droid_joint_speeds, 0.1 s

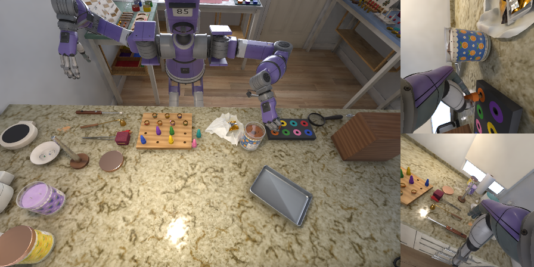R joints 110 119 -36 121 109 -86 18, 297 -437 207, 0 0 -100, 99 -12 0, 96, tips 15 -12 123, 21 106 124, 4 106 125, -13 107 122. L joints 133 82 -97 124 38 -70 10, 533 416 62, 27 71 -65, -92 38 3, 4, tips 16 -33 125, 16 -59 126, 6 -45 63, -10 -43 56. Torso joints 330. Base. Camera 1003 16 694, -57 6 -82, 5 100 4

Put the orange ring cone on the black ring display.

[0.00, 0.00, 0.00, 0.00, 0.00, 0.00, 0.00, 0.00, 0.000, 0.000, 0.000, 0.000, 0.000, 0.000, 0.000, 0.000, 0.000, 0.000, 0.000, 0.000, 0.00, -0.02, 0.01, 0.01, 0.01, -0.03, 0.01, 1.00, -0.001, -0.020, -0.004, 0.000, 0.014, -0.001, 0.000, 0.000, 0.000, 0.000, 0.000, 0.000, 0.000, 0.000, 0.000, 0.00]
